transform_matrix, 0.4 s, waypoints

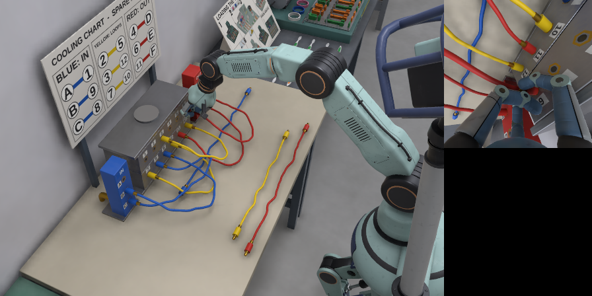R 671 -108 973, 36 0 -93, 93 0 36, 17, tips 0 28 102, 10 4 128, -9 4 128. Base. Camera 89 896 2014, 30 -63 -72, -91 -42 -1
matrix: 0.000 0.932 0.363 0.671 1.000 0.000 0.000 -0.108 0.000 0.363 -0.932 0.973; gripper: 0.017; thumb: 0.000 0.028 0.102; index: 0.010 0.004 0.128; middle: -0.009 0.004 0.128
base: 0.000 0.000 0.000

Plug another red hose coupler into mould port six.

matrix: 0.000 0.933 0.360 0.664 1.000 0.000 0.000 -0.108 0.000 0.360 -0.933 0.973; gripper: 0.003; thumb: 0.000 0.028 0.101; index: -0.008 0.001 0.115; middle: 0.008 0.002 0.115
